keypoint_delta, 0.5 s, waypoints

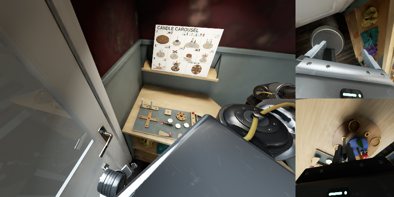R 598 636 382, -1 100 0, 53 0 -85, 14. L -111 688 91, 9 97 24, 72 -23 66, 110. Base. Head -38 47. Camera 747, 0 73 69, 100 0 0

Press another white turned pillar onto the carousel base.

R501503505507500485492500509 L500500500 B500500500
